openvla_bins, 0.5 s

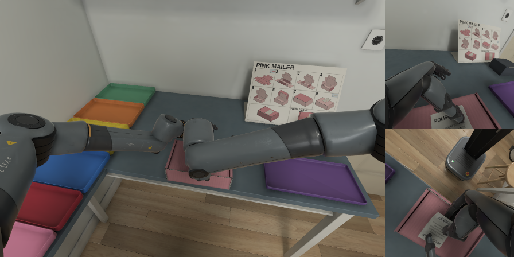R 46 122 638, 14 -1 99, -11 99 3, 14, tips 14 21 123, 24 52 124, 6 51 125, -13 47 121. L 77 39 743, 69 61 37, -18 65 -74, 96, tips 16 11 122, 29 -105 124, 6 -105 125, -18 -105 121. Base. Head 9 41. Camera 1395, 0 -75 -66

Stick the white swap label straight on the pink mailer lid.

128 128 128 128 128 128 38 128 128 128 128 128 128 128 128 128 128 128 128 119 136 133 128 128 128 255 128 128 128 128 128 128 128 128 128 128 128 128 128 128 128 128 128
